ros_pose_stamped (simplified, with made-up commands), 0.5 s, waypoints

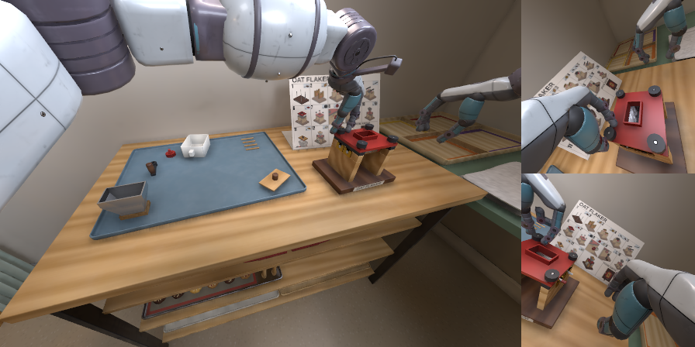R 704 -590 166, 11 5 -99, 99 11 11, 45, tips 22 25 153, 29 90 155, 6 91 154. L 760 -323 167, 0 0 -100, -74 67 0, 4, tips 4 -41 153, 40 -74 155, 9 -56 86. Camera 264 -9 397, 78 -8 -62, -11 -99 0
right_pose: {position: {x: 0.7039, y: -0.5898, z: 0.1662}, orientation: {x: 0.665, y: 0.745, z: 0.053, w: 0.024}}
right_gripper: {position: 0.0455}
right_thumb: {thumb_x: 0.0217, thumb_y: 0.0248, thumb_z: 0.1528}
right_index: {index_x: 0.0295, index_y: 0.0904, index_z: 0.1546}
right_middle: {middle_x: 0.0060, middle_y: 0.0909, middle_z: 0.1542}
left_pose: {position: {x: 0.7600, y: -0.3229, z: 0.1666}, orientation: {x: -0.408, y: 0.913, z: 0.000, w: 0.001}}
left_gripper: {position: 0.0040}
left_thumb: {thumb_x: 0.0040, thumb_y: -0.0409, thumb_z: 0.1531}
left_index: {index_x: 0.0397, index_y: -0.0744, index_z: 0.1552}
left_middle: {middle_x: 0.0090, middle_y: -0.0561, middle_z: 0.0862}

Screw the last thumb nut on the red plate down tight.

right_gripper: {position: 0.0454}
right_thumb: {thumb_x: 0.0219, thumb_y: 0.0240, thumb_z: 0.1529}
left_pose: {position: {x: 0.7600, y: -0.3230, z: 0.1667}, orientation: {x: -0.408, y: 0.913, z: 0.000, w: 0.001}}
left_gripper: {position: 0.0000}
left_thumb: {thumb_x: 0.0215, thumb_y: -0.0419, thumb_z: 0.1523}
left_index: {index_x: 0.0239, index_y: -0.0726, index_z: 0.1543}
left_middle: {middle_x: 0.0090, middle_y: -0.0561, middle_z: 0.0859}
